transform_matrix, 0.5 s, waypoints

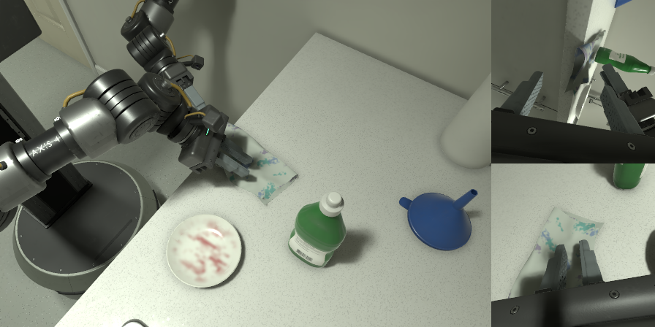R 623 195 49, 69 28 -67, 38 -93 0, 18. L 474 255 10, 91 -26 -31, 30 -8 95, 77. Camera 824 -94 651, -29 42 -86, 82 57 1
right matrix: 0.622 0.378 0.686 0.623 0.256 -0.926 0.278 0.195 0.740 0.003 -0.673 0.049; gripper: 0.018
left matrix: 0.276 0.299 0.913 0.474 0.961 -0.081 -0.264 0.255 -0.005 0.951 -0.310 0.010; gripper: 0.077

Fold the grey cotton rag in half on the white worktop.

right matrix: 0.581 0.526 0.622 0.636 0.361 -0.851 0.382 0.196 0.730 0.003 -0.684 0.074; gripper: 0.014
left matrix: 0.276 0.299 0.913 0.474 0.961 -0.081 -0.264 0.256 -0.005 0.951 -0.310 0.010
